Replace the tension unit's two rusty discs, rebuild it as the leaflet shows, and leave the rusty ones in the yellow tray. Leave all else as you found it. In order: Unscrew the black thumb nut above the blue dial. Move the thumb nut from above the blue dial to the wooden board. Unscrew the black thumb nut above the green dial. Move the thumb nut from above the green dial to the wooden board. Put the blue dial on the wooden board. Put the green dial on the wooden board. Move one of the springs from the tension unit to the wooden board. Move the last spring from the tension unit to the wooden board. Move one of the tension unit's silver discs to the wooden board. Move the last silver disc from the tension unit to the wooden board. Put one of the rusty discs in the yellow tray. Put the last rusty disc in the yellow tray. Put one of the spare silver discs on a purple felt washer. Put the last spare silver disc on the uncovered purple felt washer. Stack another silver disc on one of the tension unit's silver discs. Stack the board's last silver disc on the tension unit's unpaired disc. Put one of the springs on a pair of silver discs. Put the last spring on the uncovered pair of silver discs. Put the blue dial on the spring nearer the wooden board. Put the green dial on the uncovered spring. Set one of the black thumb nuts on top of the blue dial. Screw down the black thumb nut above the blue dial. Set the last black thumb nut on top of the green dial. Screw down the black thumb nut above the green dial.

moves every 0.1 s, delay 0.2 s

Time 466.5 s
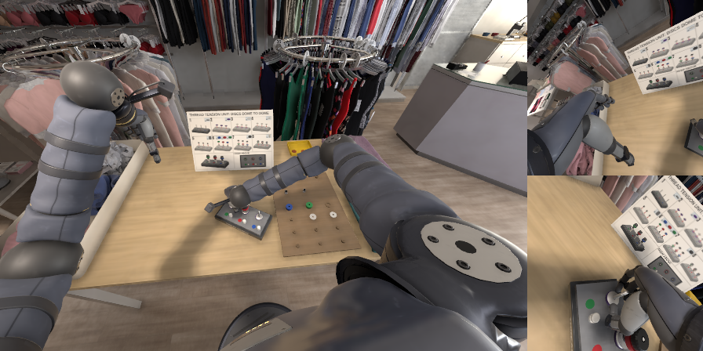C548 R468666350499600502457498590014t517527607i518566608m506545565r490542558l478541552e551580336 L425581343500600500547500412096t515512623i521394624m504394625r487393622l472396602e407585269

Rm500500505r500498504l500499503
Rm500500503r500500502l500500503
Rm500500502r500500502l500500502
Rr500500502l500500502
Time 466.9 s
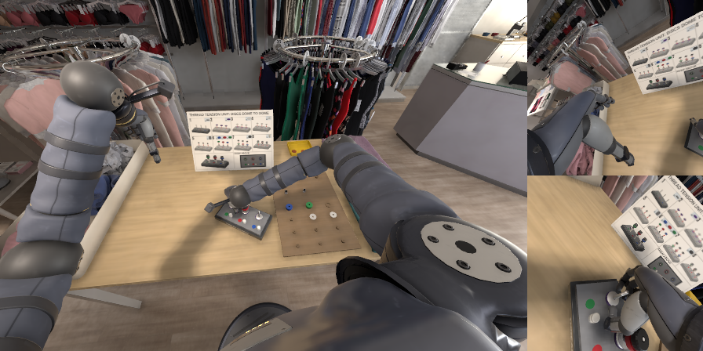C548 R468666350499600502457498590019t517523607i517571608m506543572r490540563l478540556e551580336 L425581343500600500547500412096t515512623i521394624m504394625r487393622l472396602e407585269

hold
Rr500500502
Rl501499501
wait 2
R500498500e498496501
R500495500
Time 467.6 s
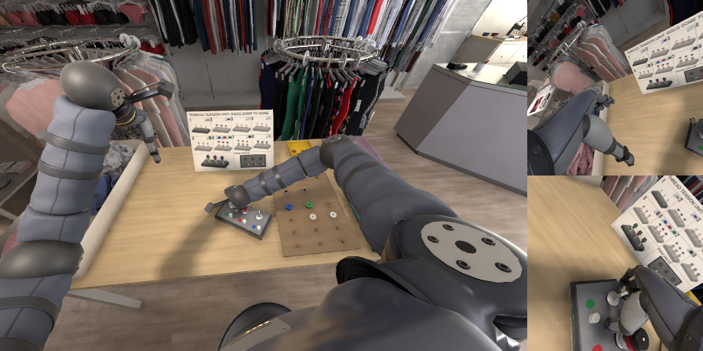C548 R468665350499600502457498590019t517523607i517571608m506543574r490540566l479539559e551580336 L425581343500600500547500412096t515512623i521394624m504394625r487393622l472396602e407585269

R500491500
R500487500
R500482500
R500478499
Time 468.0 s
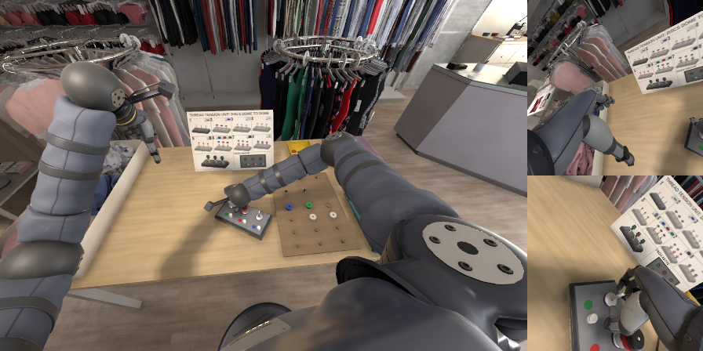C548 R469663350499600502457498590019t517523607i517571608m506543574r490540566l479539559e551578337 L425581343500600500547500412096t515512623i521394624m504394625r487393622l472396602e407585269

R500476500e504485503
R501476501e504484503
R509481502500502500500e510488502
R520487503500505500500e518492500
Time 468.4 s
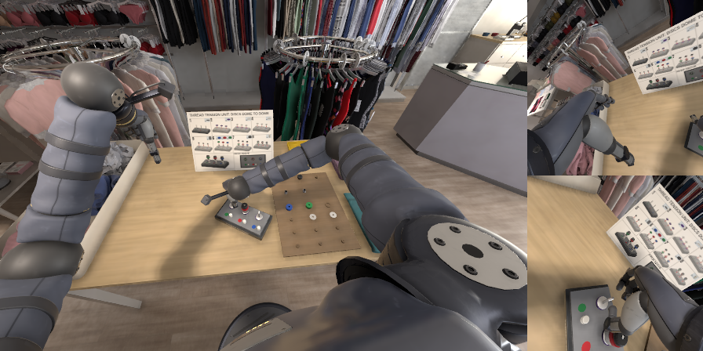C548 R469653350499600502457498590019t517523607i517571608m506543574r490540566l479539559e553574338 L425581343500600500547500412096t515512623i521394624m504394625r487393622l472396602e407585269

R531493505499508500500e525494498
R538496507499510500500e530495496
R544499505500510500500e534496494
R547501504500511500500
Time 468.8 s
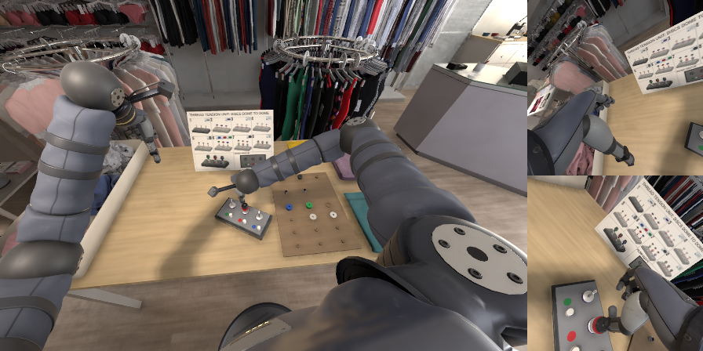C548 R479648352499600501466498594019t517523607i517571608m506543574r490540566l479539559e561569338 L425581343500600500547500412096t515512623i521394624m504394625r487393622l472396602e407585269

R548501504499512499500
R548500503499512499500
R548502501499512500500
R547505499499513500500t500499500e532497484
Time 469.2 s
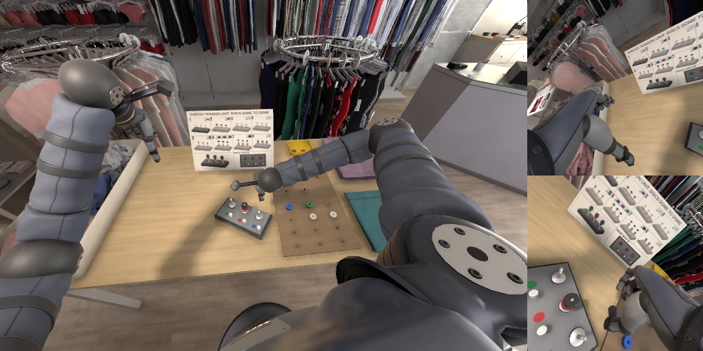C548 R500647354499600501482499598019t517523607i517571608m506543574r490540566l479539559e577567334 L425580343500600500547500412096t515512623i521394624m504394625r487393622l472396602e407584269

R544506495500514499500e525497486
R539507491501515499500i500501500e520500488
R535509487500516499500
R534510486500517499500t500499500i500501500
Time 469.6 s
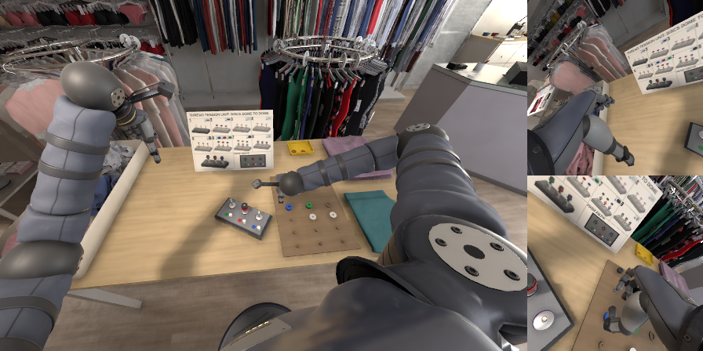C548 R520650352500600501503499600020t517522607i517571608m506543574r490540566l479539559e591567327 L425581343500600500547500412096t515512623i521394624m504394625r487393622l472396602e407585269

R535511486501517500500
R536512486501517500500i500501500
R534512487501516499500
R531510487500515499500t500499500
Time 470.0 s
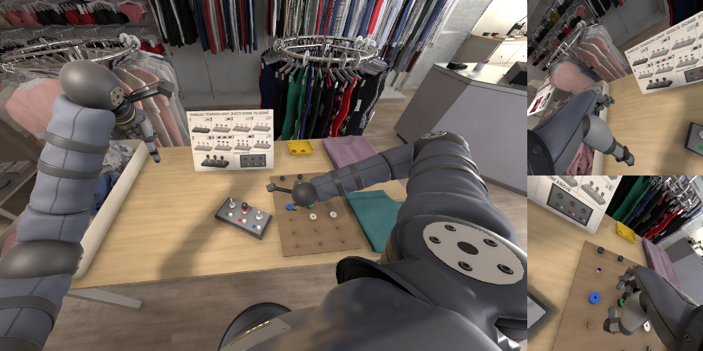C548 R536654346500600502529498596021t517521607i517572608m506543574r490540566l479539559e599568322 L425580343500600500547500412096t515512623i521394624m504394625r487393622l472396602e407585269

R526508488500513500500
R522507489500511500500
R517507492500508499500
R512508495500506499500e499500500
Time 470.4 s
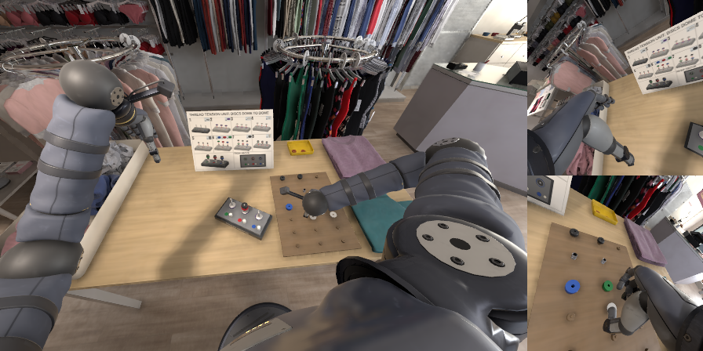C548 R549659341501600502549498587023t517520607i517573608m506543574r490540566l479539559e604569317 L425580343500600500547500412096t515512623i521394624m504394625r487393622l472396602e407585269

R508510496500504500500e497501502
R504511496
R502511498
R502511499
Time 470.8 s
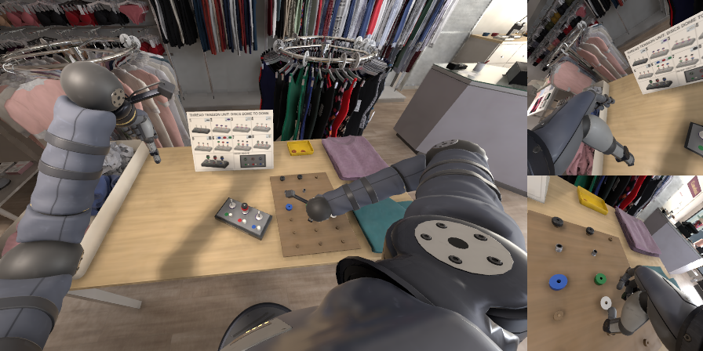C548 R554663339501600502556497583023t517520607i517573608m506543574r490540566l479539559e605569316 L425581343500600500547500412096t515512623i521394624m504394625r487393622l472396602e407585269

R501510500
R500507500
R500504500
hold
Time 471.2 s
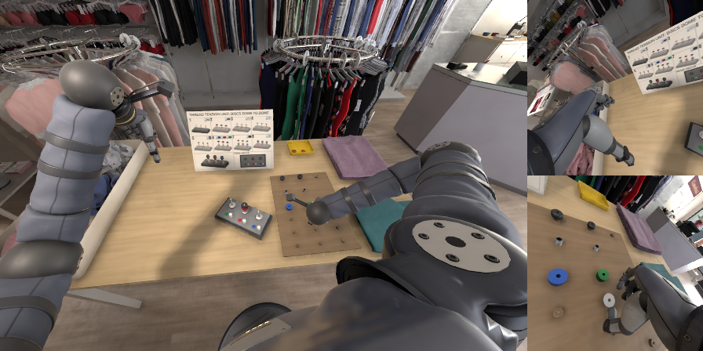C548 R554667338501600502555497583023t517520607i517573608m506543574r490540566l479539559e604571317 L425580343500600500547500412096t515512623i521394624m504394625r487393622l472396602e407585269

hold
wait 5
R500501499
R500503499t500501500i500499500
R500504500
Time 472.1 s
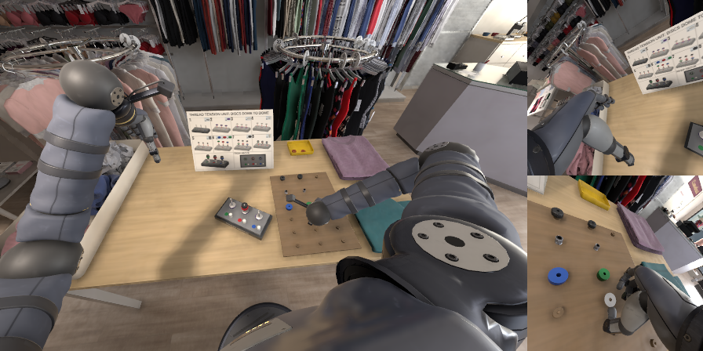C548 R554668338501600502555497583023t517520607i517573608m506543574r490540566l479539559e603572317 L425580343500600500547500412096t515512623i521394624m504394625r487393622l472396602e407585269

R499504500
R499505500t500503499i500497499m500500499r500500499l500500499
R500505501t500501500i500499500m500500501r500500501l500499500
R500504501t500503499i501497499m500500499r500500499l500500499
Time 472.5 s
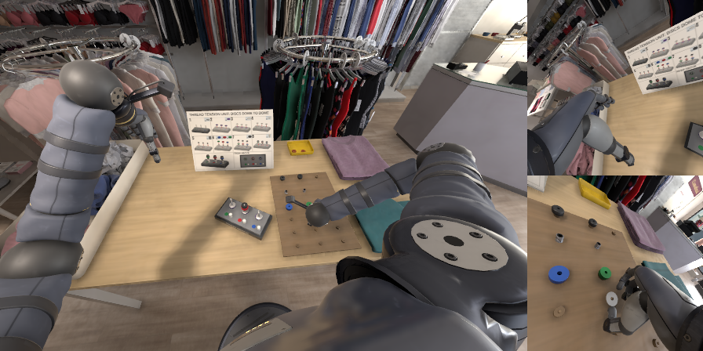C548 R554670338501600502555497583021t517521607i517572608m506543574r490540566l479539559e603573318 L425580343500600500547500412096t515512623i521394624m504394625r487393622l472396602e407585269

R500503500t500501500i500501500m500500501r500500501l500500501
hold
Rt500499501
hold
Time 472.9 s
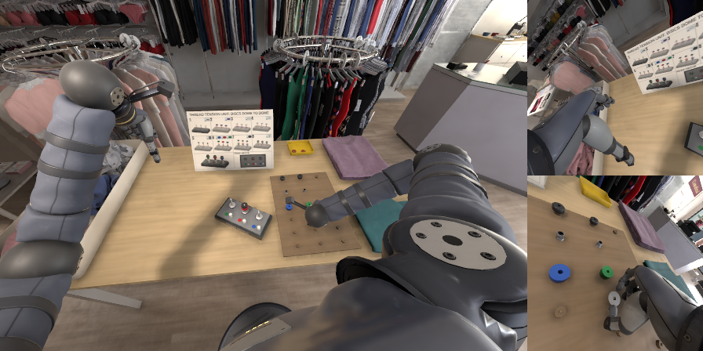C548 R554671339501600502555497583018t517524606i517570607m506543574r490540566l479539559e602574318 L425580343500600500547500412096t515512623i521394624m504394625r487393622l472396602e407585269

Rt500499500
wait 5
R499501499
hold
hold
hold
hold
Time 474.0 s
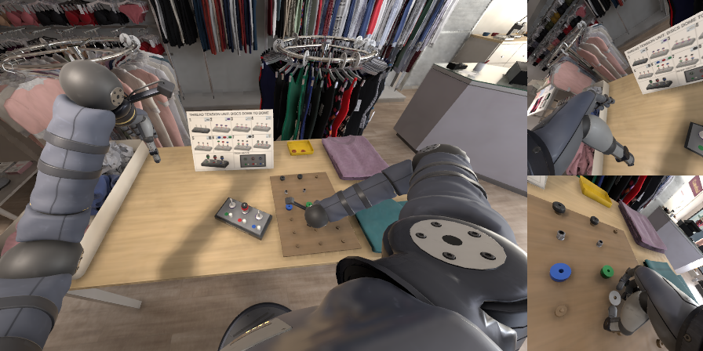C548 R554672338501600502555497583019t517523606i517571607m506543574r490540566l479539560e601574318 L425580343500600500547500412096t515512623i521394624m504394625r487393622l472396602e407585269

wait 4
Rt500501500
Rt500503499i500497499m500500498r500500498l500500499
R501500500t500501500i500500501m500501500r500500499
Rt500502500i500498500m500500499r500500499
Ri500498501m500500501r500500501
Rt500501500i500498500
Rt500501500l500500501
Ri500498499l501500500
Rt500501500i500497500
Rt501504500i501495500
Ri501495500
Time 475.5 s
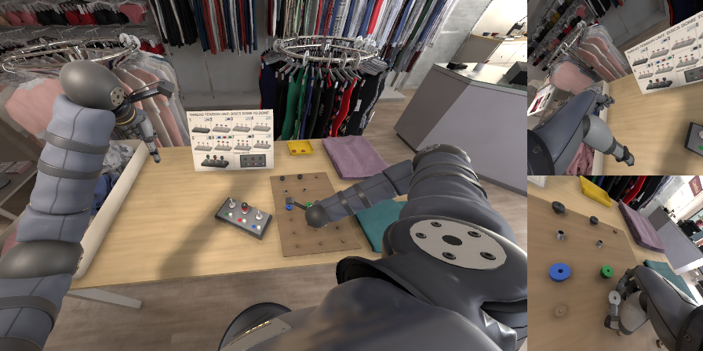C548 R554672338501600502555497583014t517526606i517568608m506543574r490540566l479539560e602574318 L425580343500600500547500412096t515512623i521394624m504394625r487393622l472396602e407585269

Rt501500500i500499500
Rt500501499i500498499m500500499r500500499
Rt499503498i500497498m500500497r500500497l500500498
Rt500503499
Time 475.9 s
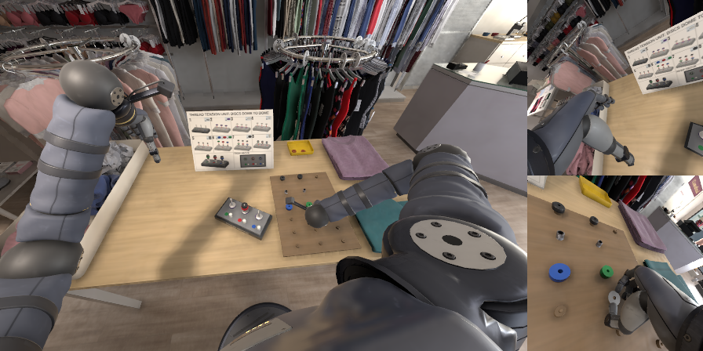C548 R554672338501600502555497583012t518528606i518565608m506543574r490540566l479539559e602574318 L425580343500600500547500412096t515512623i521394624m504394625r487393622l472396602e407585269

Rt500504499i501496499m500500497r500500497l500500497
Rt500503499m500500497r500500497
Rm500500497r500500497l500500498
Rm500500497r500500497l500501498
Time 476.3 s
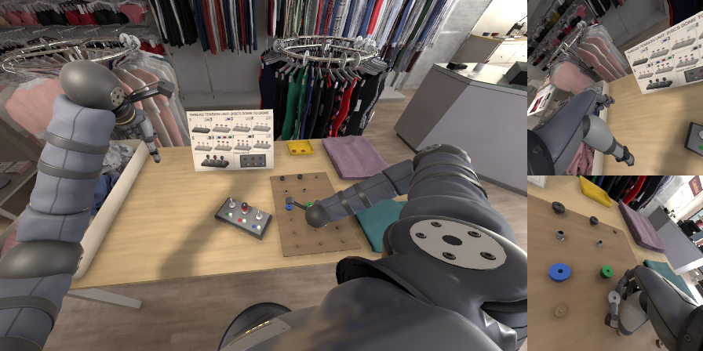C548 R554672338501600502555497583011t517528606i518565607m506543571r490540563l479539557e602574318 L425580343500600500547500412096t515512623i521394624m504394625r487393622l472396602e407585269

hold
Rm500500497r500501498l500501498
hold
hold
R499500500m500501499r500501499
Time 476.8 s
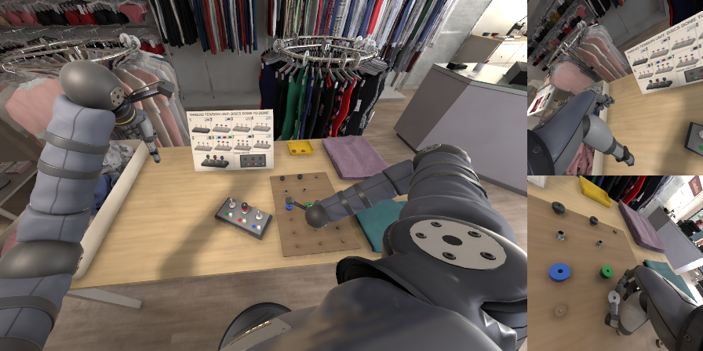C548 R554672338501600502555497583011t518529606i518565608m506544567r490540559l479540554e602574318 L425580343500600500547500412096t515512623i521394624m504394625r487393622l472396602e407585269

R499499500
R499497500
R500496499
R500496499
R501496500
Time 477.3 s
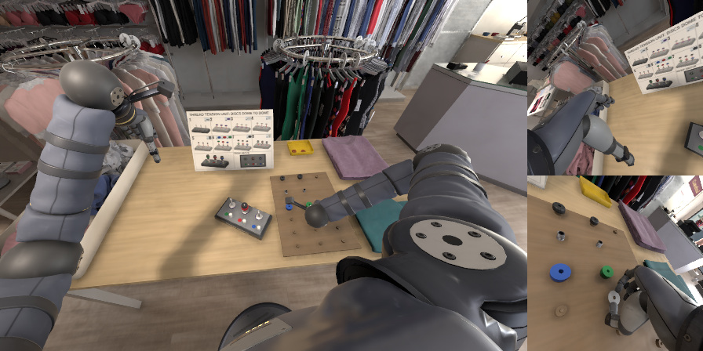C548 R554671338501600502555497583011t518529606i518565608m506544565r490541558l478540553e602574318 L425580343500600500547500412096t515512623i521394624m504394625r487393622l472396602e407585269

R501496500
R500497500
hold
hold
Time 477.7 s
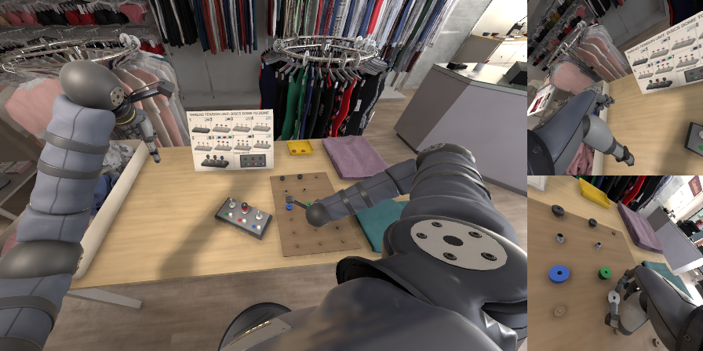C548 R554669338501600502555497583011t518529606i518565608m506544565r490541558l478540553e603573317 L425580343500600500547500412096t515512623i521394624m504394625r487393622l472396602e407585269

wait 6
R500498500
R500495500
R500490499
R498487499
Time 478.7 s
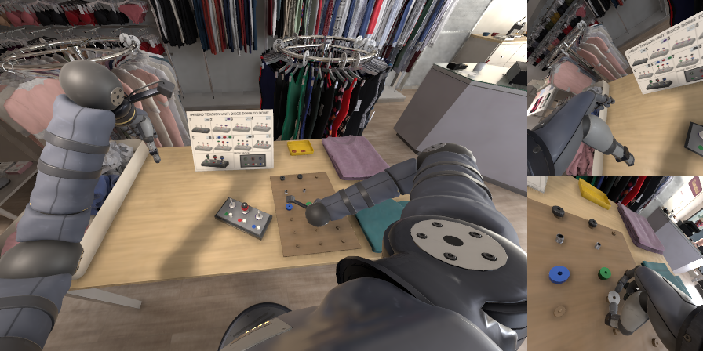C548 R554669338501600502555497583011t518529606i518565608m506544565r490541558l478540553e603573317 L425580343500600500547500412096t515512623i521394624m504394625r487393622l472396602e407585269

R495488500500497500500
R491490501500494500500
R486492502500491500500
R481493502500489500500
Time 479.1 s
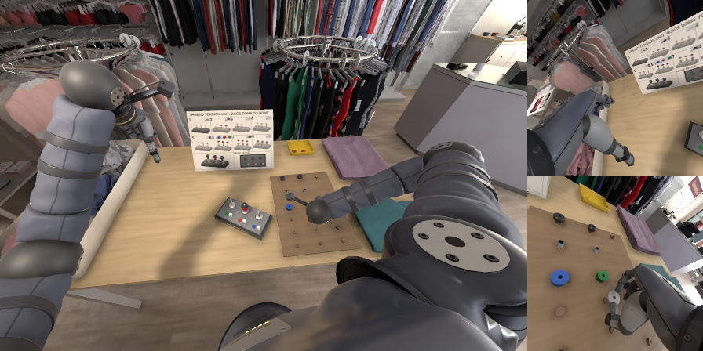C548 R553664338501600502554497584011t518529606i518565608m506544565r490541558l478540553e604571316 L425580343500600500547500412096t515512623i521394624m504394625r487393622l472396602e407585269

R477492501499487500500e492498507
R476491501499486500500e492496508
R475492501499486500500
R475493501499485501500
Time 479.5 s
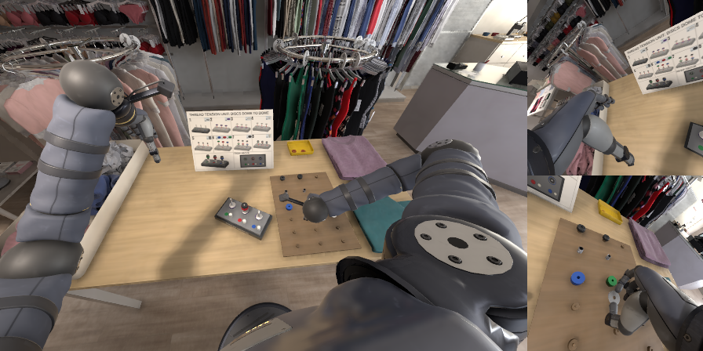C548 R545661339501600502539498592011t518529606i518565608m506544565r490541558l478540553e603570318 L425581343500600500547500412096t515512623i521394624m504394625r487393622l472396602e407585269

R475493502500485501500
R474492502500485500500
R473492501499485500500
R473493499499485501500
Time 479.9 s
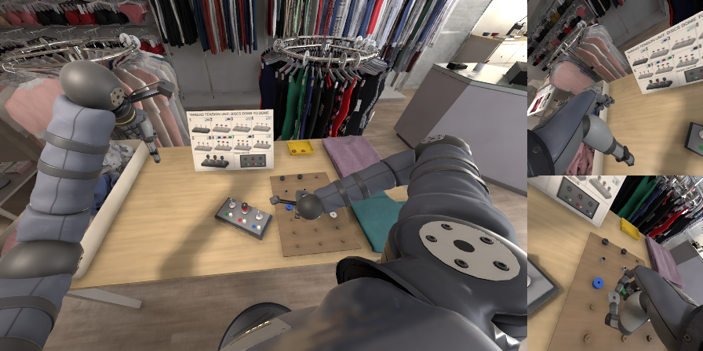C548 R534657339500600501518499598011t518529606i518565608m506544565r490541558l478540553e599570321 L425580343500600500547500412096t515512623i521394624m504394625r487393622l472396602e407585269

R472493497500485501500
R472492496501485500500e486497510
R471492496501485500500e484496511
R471493496501485501500
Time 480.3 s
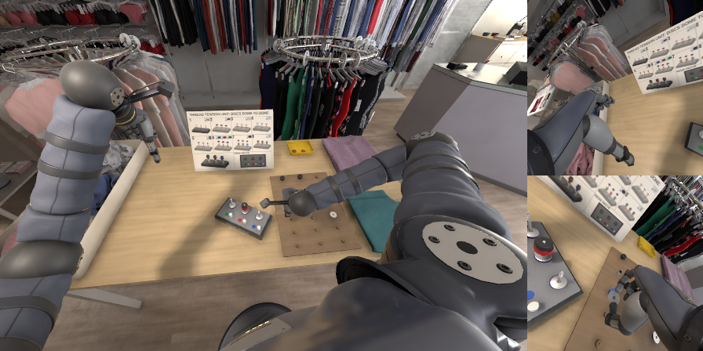C548 R522654339500600500494500600011t518529606i518565608m506544565r490541558l478540553e595570324 L425580343500600500547500412096t515512623i521394624m504394625r487393622l472396602e407585269

R473494497500486501500
R476494497500488500500
R479494498501490500500
R482495498501491501500
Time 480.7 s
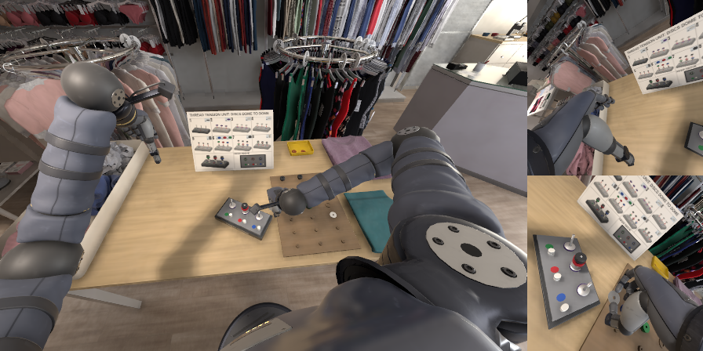C548 R509651337499600501472499596011t518529606i518565608m506544565r490541558l478540553e589569328 L425581343500600500547500412096t515512623i521394624m504394625r487393622l472396602e407585269

R486497498500493501500
R490499498500495500500
R491503497e489500505
R491507496
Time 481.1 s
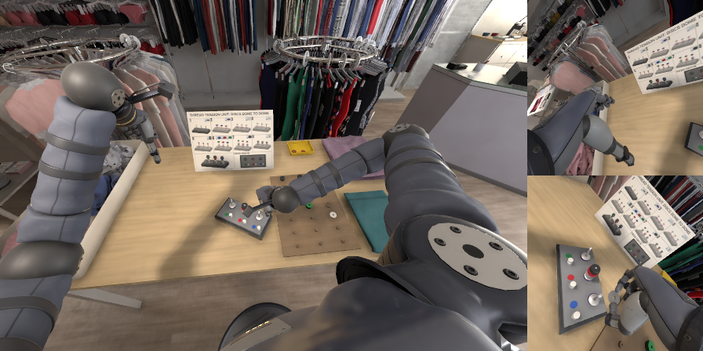C548 R501649337499600502459498591011t518529606i518565608m506544565r490541558l478540553e584569331 L425581343500600500547500412096t515512623i521394624m504394625r487393622l472396602e407585269

R494508498
R498507500
R500505500
R501504500
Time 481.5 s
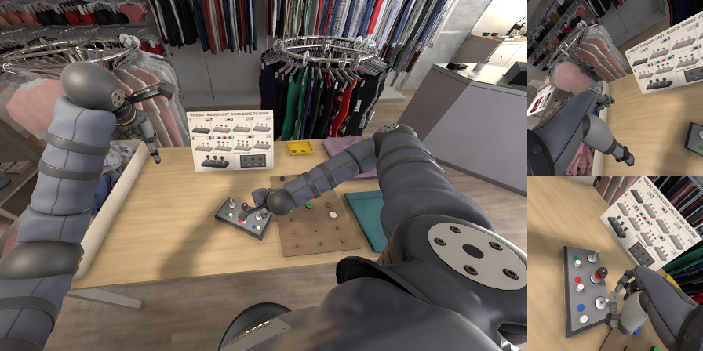C548 R498652335499600502457498590011t518529606i518565608m506544565r490541558l478540553e580570332 L425581343500600500547500412096t515512623i521394624m504394625r487393622l472396602e407585269

hold
hold
hold
hold
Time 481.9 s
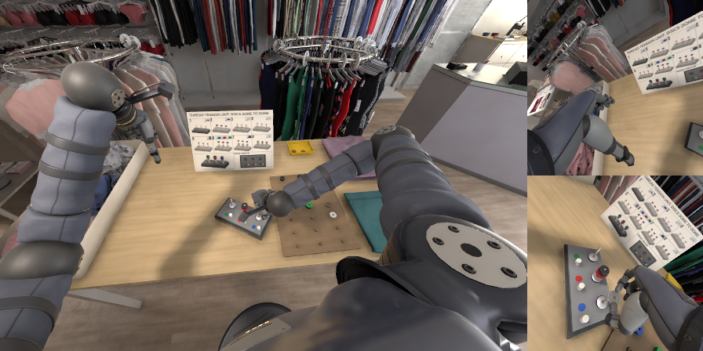C548 R498654336499600502457498590011t518529606i518565608m506544565r490541558l478540553e579571332 L425581343500600500547500412096t515512623i521394624m504394625r487393622l472396602e407585269

R500500500
hold
hold
hold
R499500501
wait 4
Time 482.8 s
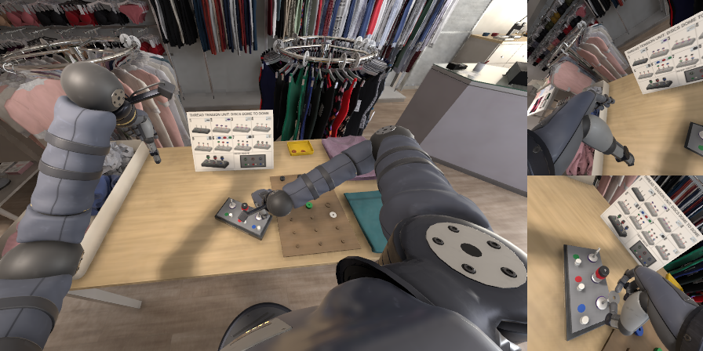C548 R497654336499600502457498590011t518529606i518565608m506544565r490541558l478540553e579571332 L425581343500600500547500412096t515512623i521394624m504394625r487393622l472396602e407585269

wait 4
R500501501
R499503501
R499505500
R500506499
R501507500
R500508500
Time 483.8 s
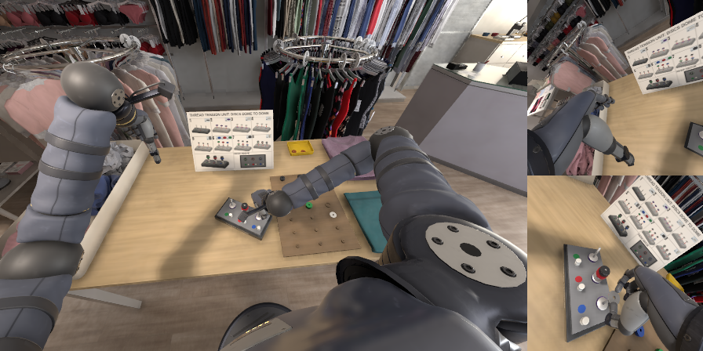C548 R497655336499600502457498590011t518529606i518565608m506544565r490541558l478540553e579572332 L425581343500600500547500412096t515512623i521394624m504394625r487393622l472396602e407585269

R500508500
R501508500
R501509500
R500509500
